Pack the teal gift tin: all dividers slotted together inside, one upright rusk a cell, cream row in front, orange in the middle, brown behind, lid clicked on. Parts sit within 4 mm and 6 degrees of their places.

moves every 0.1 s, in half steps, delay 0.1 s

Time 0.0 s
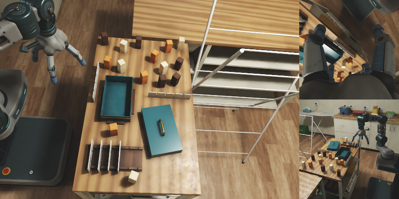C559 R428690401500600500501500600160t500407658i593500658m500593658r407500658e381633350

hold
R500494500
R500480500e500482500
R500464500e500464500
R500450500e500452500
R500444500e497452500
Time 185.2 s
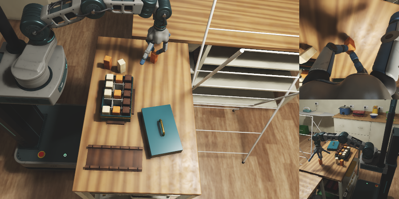C559 R530730460500600500583500444013t500483658i624500638m500516658r377500639e459658452

R498462496500494500500i493500505r507500505
R492432487500488500500i493500505r507500505e489474495
R478414472500482500500i493500505r507500505e477464488
R461418455502478501500i493500505r507500505e459454475
R447434437502478501500i493500505r507500505e446456468
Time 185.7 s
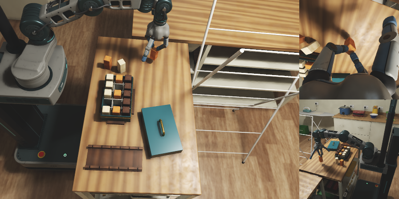C559 R528719457500600500587500451013t500484657i613500647m500517658r387500647e456653451

R438452425500478500500i493500504r507500504
R431470418499478502500i495500503r506500504
R429482417499476502500
R431490415499478502500i497500502r503500502
R430496412499478502500
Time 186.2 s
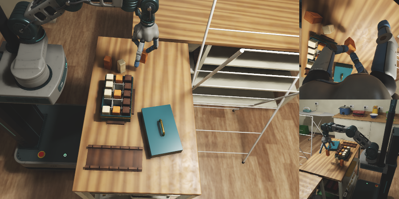C559 R512707438500600500595500470013t500484657i605500652m500517658r396500653e440642442

R429500414499478502500i498500501r500500499e439476465
R429500414499476502500e441480465
R429500414499476502500r501500500e447468471
R434502420499480502500e455458480
R445504430499484502500e468462486
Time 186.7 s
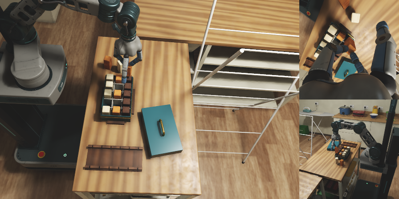C559 R494707416501600500600499491013t500484657i602500654m500517658r397500653e424635432

R459504451499488502500e483474493
R480506476e496486499
Re503496502
hold
hold
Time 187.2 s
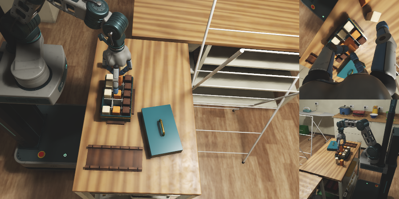C559 R486708405500600500600500500013t500484657i602500654m500517658r398500654e419628430

hold
R501508498
R502518497499502502500e510498503
R501538496e515496503
R501554498e518496503
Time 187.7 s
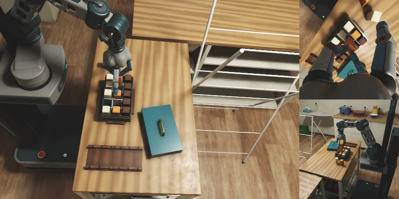C559 R486710405500600500600500499013t500484657i602500654m500517658r399500654e420629431

R500564500
R500566500
R500560500
R500548500
R500530500
